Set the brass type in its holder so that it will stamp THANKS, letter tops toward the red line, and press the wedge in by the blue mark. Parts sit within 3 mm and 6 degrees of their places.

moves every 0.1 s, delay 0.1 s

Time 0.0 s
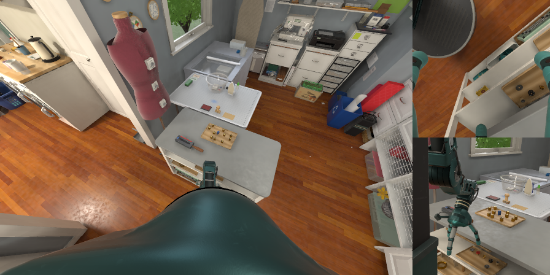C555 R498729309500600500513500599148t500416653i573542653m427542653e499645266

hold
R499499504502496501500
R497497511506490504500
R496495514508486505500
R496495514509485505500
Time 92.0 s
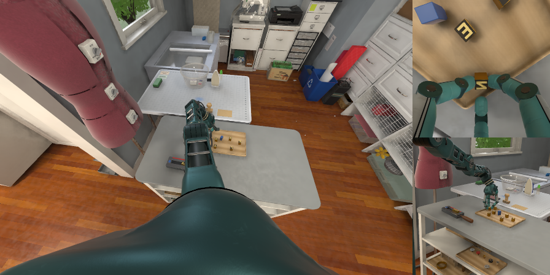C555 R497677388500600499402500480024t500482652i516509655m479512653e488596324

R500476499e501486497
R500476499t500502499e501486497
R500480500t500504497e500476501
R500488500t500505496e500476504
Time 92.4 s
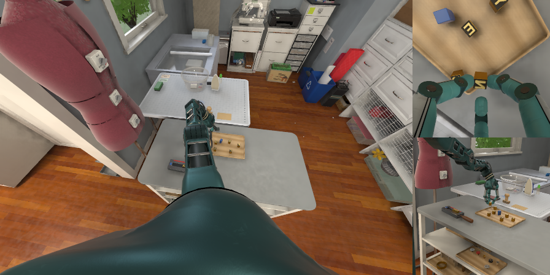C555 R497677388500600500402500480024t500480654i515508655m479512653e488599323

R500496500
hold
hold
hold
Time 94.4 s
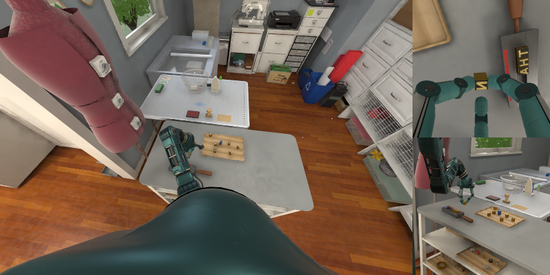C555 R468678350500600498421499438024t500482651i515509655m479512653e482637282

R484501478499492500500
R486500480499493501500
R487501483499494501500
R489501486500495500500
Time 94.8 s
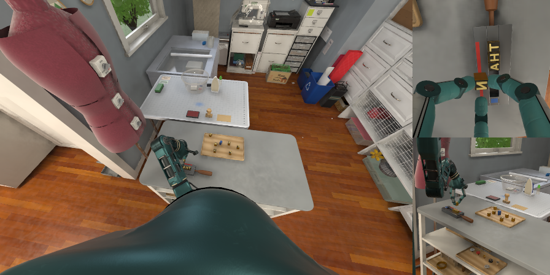C555 R460678338499600497431498428024t500482651i515509655m479512653e482641273

R493503491500496500500
R496506496
R499505499
hold
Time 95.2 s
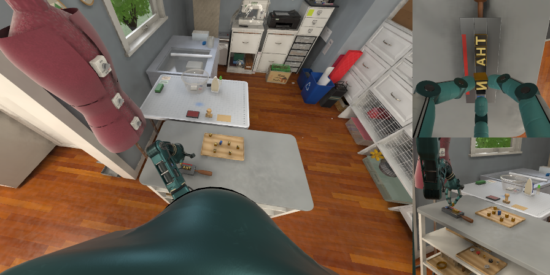C555 R457680335500600497434498425024t500482651i515509655m479512653e482641271

hold
R501502500498500501500
R501505500497500502500
R501506500496500502500
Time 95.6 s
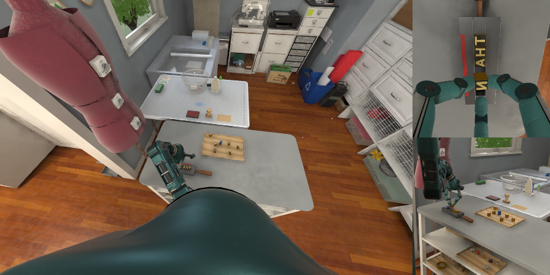C555 R458681335499600496434496425024t500482651i515509655m479512653e482641272

R501505501496500501500
R501504501497501501500
R501503501498501501500
R501503501498500501500
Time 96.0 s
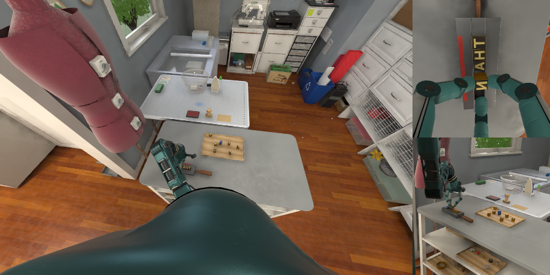C555 R458683335496599490434490426024t500482651i515509655m479512653e482641273

R501503501498500501500
hold
hold
hold
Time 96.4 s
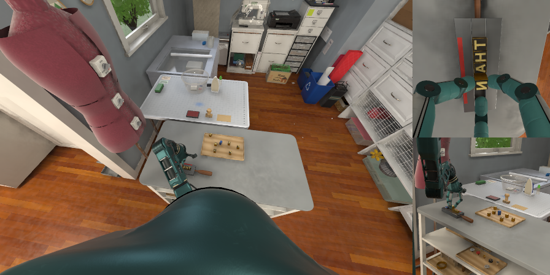C555 R458684335495599488434488426024t500482651i515509655m479512653e482641274

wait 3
R500500499
hold
hold
R500500500
hold
hold
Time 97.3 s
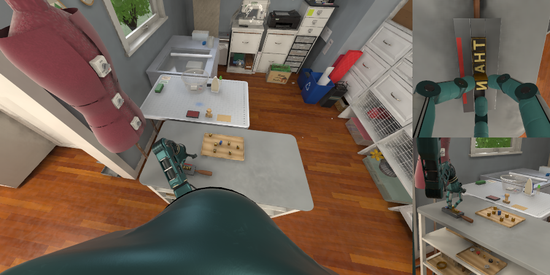C555 R458685335495599488434488426024t500482651i515509655m479512653e482641274

R500500500
hold
hold
R500500500
hold
hold
hold
R500500501
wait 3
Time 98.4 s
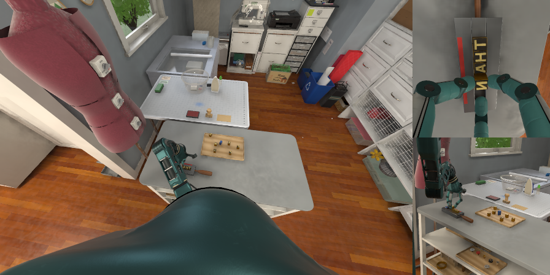C555 R458685335495599488434488426024t500482651i515509655m479512653e482641274

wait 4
R500501499
hold
R500501500
R500502500
hold
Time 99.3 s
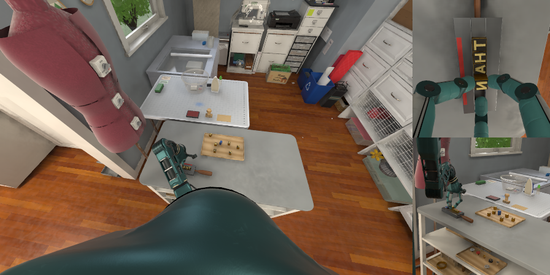C555 R458685335495599488434488426024t500482651i515509655m479512653e482641274

hold
R500500500
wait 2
R501501500
R501502500
R500503500
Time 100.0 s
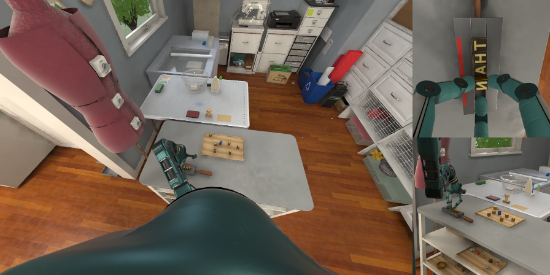C555 R458686335495599488434488426024t500482651i515509655m479512653e482641274

R500502500
R500501500
hold
hold
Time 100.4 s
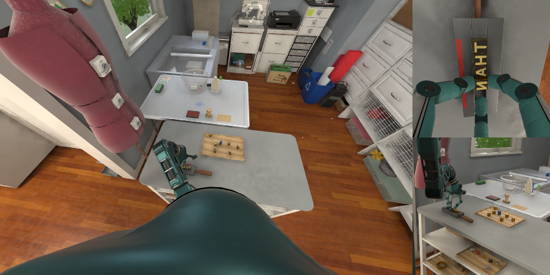C555 R458687335495599488434488426024t500482651i515509655m479512653e483641274

R501500500
R502500500
hold
R502500500
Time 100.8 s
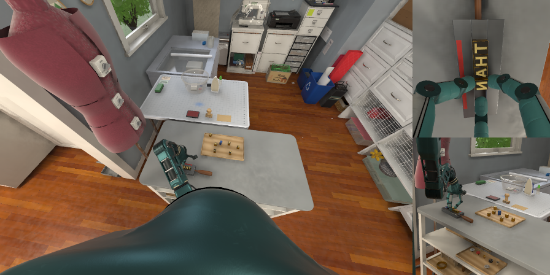C555 R459687335495599488434488426024t500482651i515509655m479512653e483641273

hold
hold
Rt500501502
Rt500503501
Rt500503501
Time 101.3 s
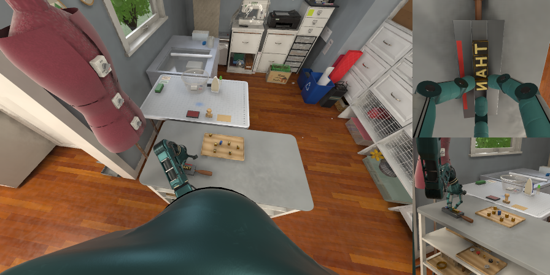C555 R459687335495599488434488426024t500482653i515509655m479512653e483641273

Rt500503500
Rt500495500i503502500m503498501
Rt500496499
Rt500496499
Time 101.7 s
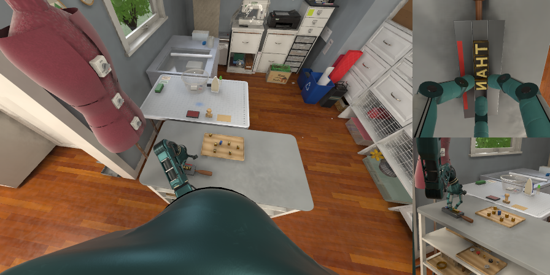C555 R459687335495599488434488426025t500480653i517510655m480512653e483641273

Rt500496499i503502500m504498500
Rt500495500i503502500m504497500
Rt500497500m505497499
Ri503502499
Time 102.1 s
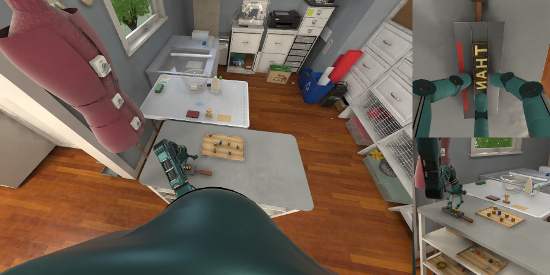C555 R459687335495599488434488426028t500475652i520512655m484509654e483641273

Ri503502499m503498499
hold
Ri501500499
hold
Ri499499499
hold
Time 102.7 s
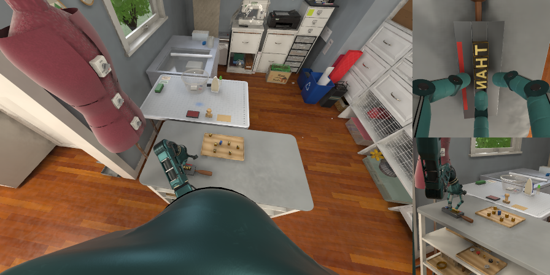C555 R459687335495599488434488426027t500474652i522513653m488507653e483641273

R500499500
R500498500
R500496500
R500493500
R500491500
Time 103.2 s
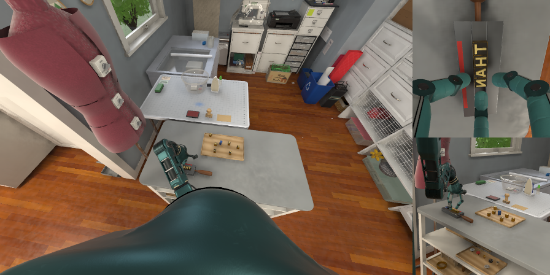C555 R459685335495599488434488426027t500474652i522513653m488507653e483641274

R500488500
R499487500
R500492500
hold
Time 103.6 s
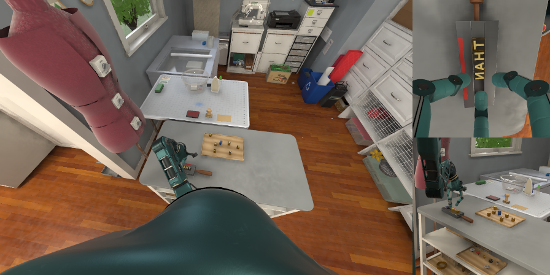C555 R459681335495599488434488426027t500474652i522513653m488507653e482640274

R500500500
hold
R501500500
R506500504
R513499508
R519499511501501500500
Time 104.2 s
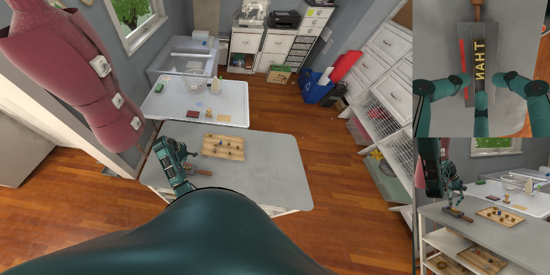C555 R461681336495599488434488426027t500474652i522513653m488507653e483640275

R522500513501502500500
R526500516501502499500
R530499519502502499500
R534499520502502499500
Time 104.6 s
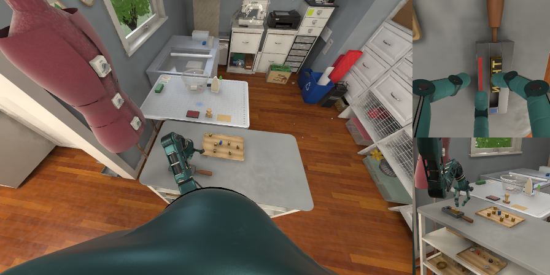C555 R471680343496599490432489428027t500474652i522513653m488507653e486640278

R536499521502502499500
R537499521502503499500
R536500521502503499500
R537500523502502498500
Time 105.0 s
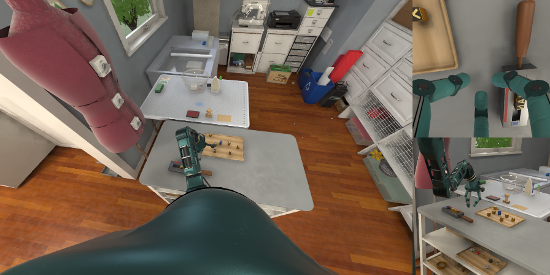C555 R487680352496600492429492430027t500474652i522513653m488507653e491638283

R537500523502502498500
R538500523502503499500
R538500523502503499500
R537500523502502499500
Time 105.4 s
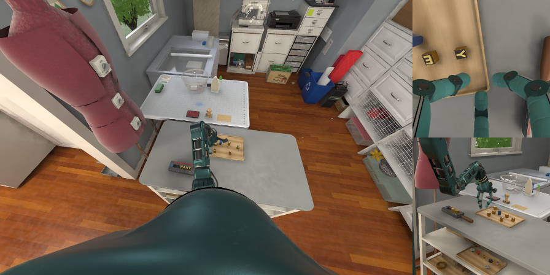C555 R502680361497600494426494433027t500474652i522513653m488507653e495636288

R537499523502502499500
R536499521502502498500
R534500520503502498500
R531500518502502499500
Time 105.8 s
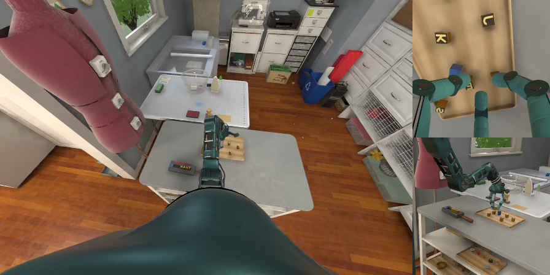C555 R518680371499600496424497435027t500474652i522513653m488507653e502631297

R527500515502502499500
R522501512502502499500
R517504509
R510507506
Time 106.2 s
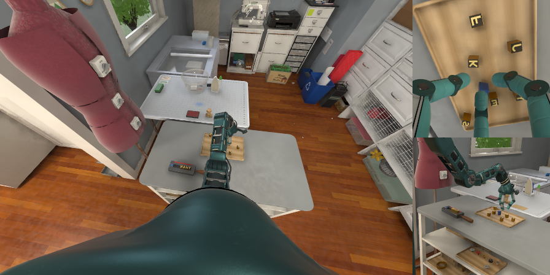C555 R530681378500600499422499437027t500474652i522513653m488507653e507625303

R504509502
R501505500
hold
hold
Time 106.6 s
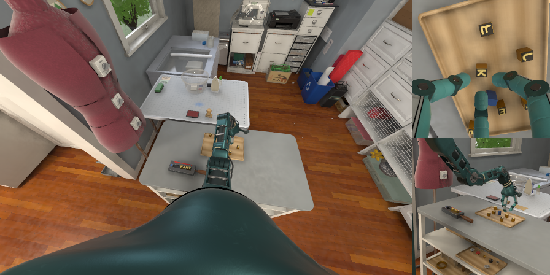C555 R533684380500600499422499437027t500474652i522513653m488507653e508624304

R500503500501501500500
R500506499
R500509499501501500500
R500510499
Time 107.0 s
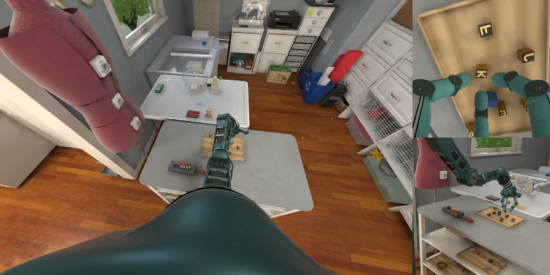C555 R533685380500600500422500438027t500474652i522513653m488507653e508624304

R500509499
R500508500
R500507500
R500505501
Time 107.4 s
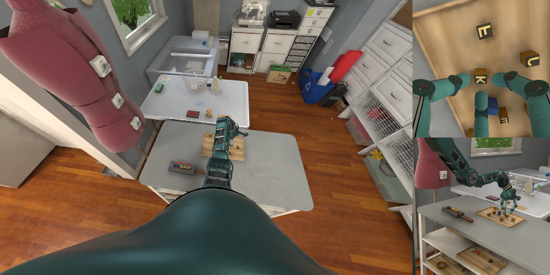C555 R533689379500600501421500438027t500474652i522513653m488507653e508625303

R500504500
R500503500
hold
hold
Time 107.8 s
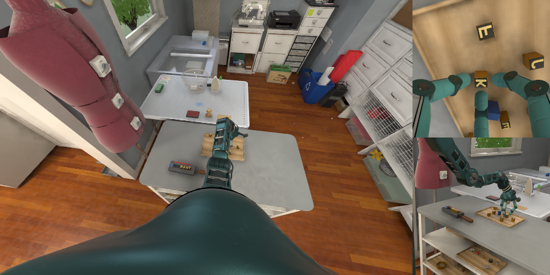C555 R533691380500600501421500438027t500474652i522513653m488507653e508624304

R500500500
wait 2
Rt500505501i497498501
hold
Rt500506500
Rt500504499i497498500
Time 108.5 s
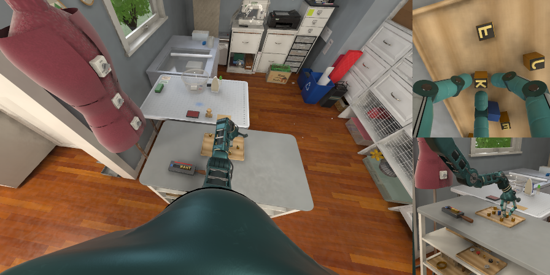C555 R533691380500600501421500438023t500478653i520512654m488507653e508624304

Ri496498500
Ri496498500
Rt500501500i496498500
Ri495497499
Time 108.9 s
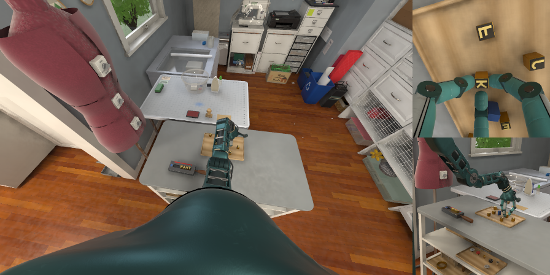C555 R533691380500600501421500438018t500481653i517510654m488507653e508624304

Rt500502500i495497499
Rt500503499
Rt500505498
Rt500505498i496498498
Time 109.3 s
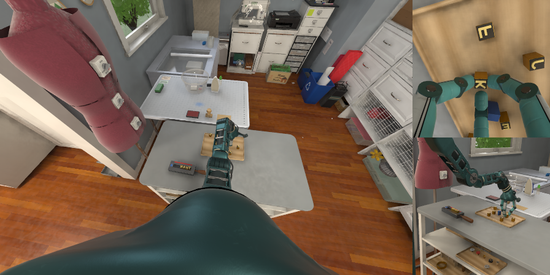C555 R533691380500600501421500438017t500481653i515509655m488507653e508624304

R500499500t500506497
R500496500
R500492500
R500487500
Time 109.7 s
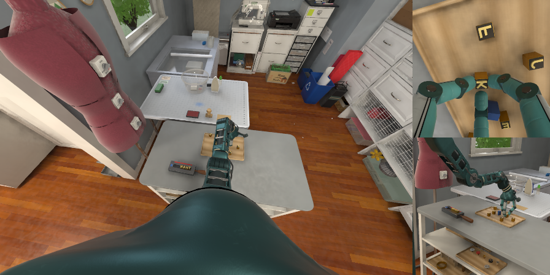C555 R533690379500600501421500438016t500483652i516509655m488507653e508625303

R500483499
R499480499
R496479498
R488483494499499500500
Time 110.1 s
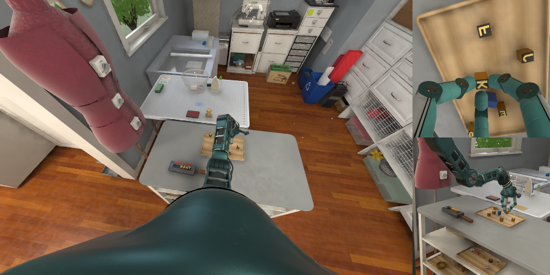C555 R533683379500600501421501438016t500483652i516509655m488507653e508625303

R480489489
R472495485499498500500
R466499482498497501500
R463500480498497501500
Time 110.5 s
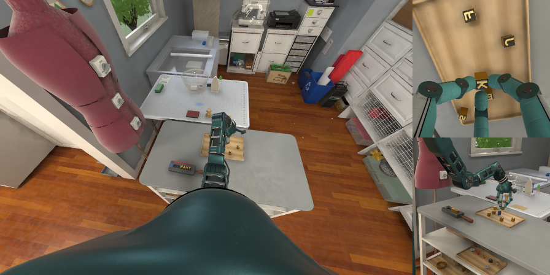C555 R525678375500600500422500437016t500483652i516509655m488507653e504629298

R462500479498497501500
R461500479498497501500
R459500480498497501500
R459500479498497501500
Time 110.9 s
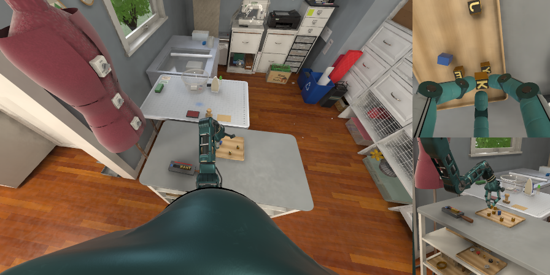C555 R508678366499600498425498433016t500483652i516509655m488507653e497635291

R459500478498498501500
R459500478498498501500
R459500478498497501500
R459500478498497501500
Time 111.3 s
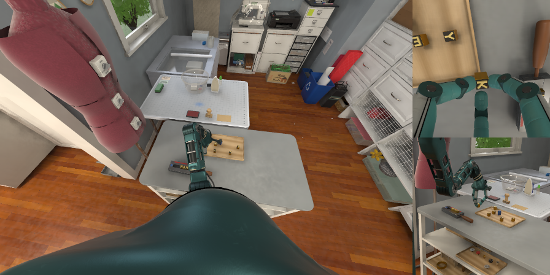C555 R490678356498600496428496431016t500484652i516509655m488507653e491638284

R459500479498497501500
R463500481497497501500
R466500482498497501500
R469501483498498501500
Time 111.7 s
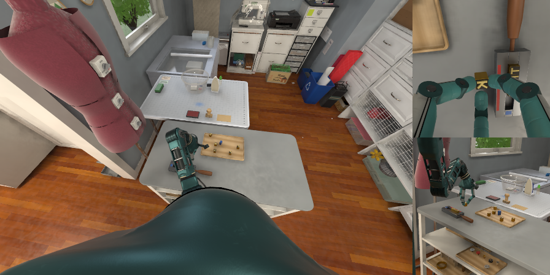C555 R471678346498600492432493427016t500484652i516509655m488507653e484639279

R472502483498498501500
R476501485
R479501488499499501500
R483501491499498501500
